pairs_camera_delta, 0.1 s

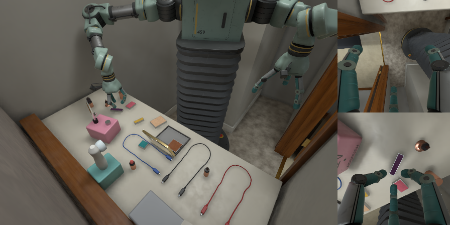R -283 -54 931, 4 73 69, 27 -67 69, 37, tips 0 -27 147, 23 13 146, -23 13 147. L 408 -77 635, 3 73 68, -97 -13 18, 142, tips 0 82 147, 71 -41 147, -71 -41 147. Base. Camera 652, -3 -73 -68

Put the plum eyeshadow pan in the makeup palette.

R: position x=-12 y=+6 z=+16 rotation rx=+0.0 ry=-5.4 rz=-4.5 grip=-1 index index_x=+0 index_y=+0 index_z=+0 middle middle_x=+0 middle_y=+0 middle_z=+0 | L: position x=+0 y=+0 z=+0 rotation rx=+0.0 ry=-0.1 rz=+0.1 | base forward=+0 left=+0 turn_left=+0.0
